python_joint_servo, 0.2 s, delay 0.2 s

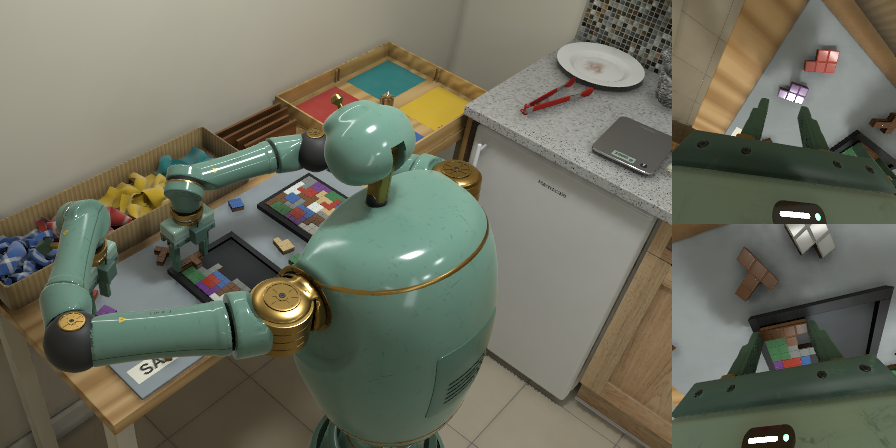R joints 98 -10 -92 63 -127 105 40, 512 107 47, -1 0 -100, -1 -100 0, 63. L joints 106 62 -96 103 124 -106 98, 509 339 86, 0 0 -100, 40 -92 0, 42. Torso joints 225. Base. Camera -439 812 1215, 46 -59 -67, -73 -67 9
right.servo_j([1.706, -0.170, -1.600, 1.107, -2.225, 1.840, 0.704])
right.gripper.move(0.063)
left.servo_j([1.859, 1.086, -1.670, 1.801, 2.167, -1.842, 1.709])
left.gripper.move(0.042)
torso.move(0.225)
base.move(0.000, 0.000, 0.000)

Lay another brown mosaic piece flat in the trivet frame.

right.servo_j([1.679, -0.168, -1.583, 1.103, -2.263, 1.850, 0.694])
right.gripper.move(0.060)
left.servo_j([1.862, 1.087, -1.670, 1.802, 2.170, -1.845, 1.711])
torso.move(0.224)
